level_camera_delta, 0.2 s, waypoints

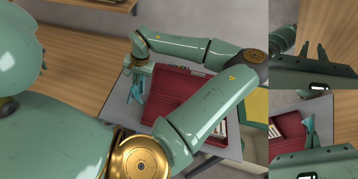R 13 487 432, -8 100 3, -95 -8 30, 3. L -449 529 541, 0 100 -1, 25 1 97, 30. Base. Camera 686, 1 78 62, 100 -1 0

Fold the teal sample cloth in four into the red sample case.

R501499499500500500497 L500500500 B500500500
